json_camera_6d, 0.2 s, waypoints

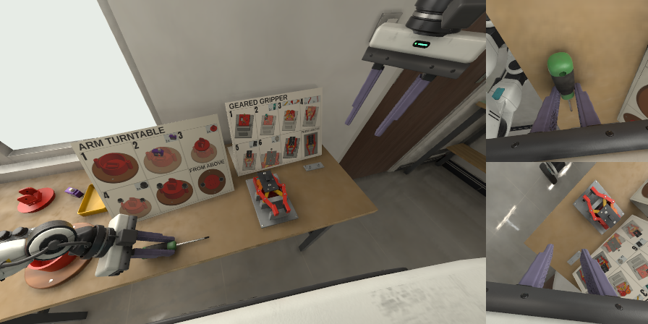R 274 -86 363, -1 66 75, -77 -48 41, 52. L -229 261 502, 56 42 71, -26 -73 64, 27. Base. Head -10 49. Camera 568, 0 -66 -75
{"right": {"position": [0.274, -0.086, 0.363], "rotation": [-0.632, 0.580, -0.514, -0.775, -0.480, 0.412], "gripper": 0.052}, "left": {"position": [-0.229, 0.261, 0.502], "rotation": [-0.787, 0.541, 0.297, -0.259, -0.726, 0.638], "gripper": 0.027}, "base": [0.000, 0.000, 0.000], "head": [-0.175, 0.848]}

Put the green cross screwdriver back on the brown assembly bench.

{"right": {"position": [0.273, -0.086, 0.363], "rotation": [-0.632, 0.580, -0.514, -0.775, -0.479, 0.412], "gripper": 0.052}, "left": {"position": [-0.229, 0.261, 0.503], "rotation": [-0.792, 0.533, 0.298, -0.248, -0.727, 0.641], "gripper": 0.048}, "base": [0.000, 0.000, 0.000], "head": [-0.165, 0.848]}
